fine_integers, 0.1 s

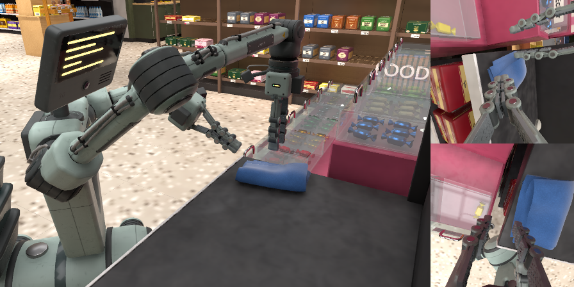R 569 -200 1010, -3 -3 -100, -64 -77 4, 40. L 462 -191 1003, 69 -49 -53, 43 -30 85, 0. Camera 243 -920 1350, 21 89 -41, 97 -24 -1
56887,-19997,100971,29229,-10577,-260,3963,46215,-19148,100260,19363,10073,5577,0

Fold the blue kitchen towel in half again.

57685,-20600,99471,29406,-10064,-251,3963,46691,-20509,99260,19327,10163,5626,14
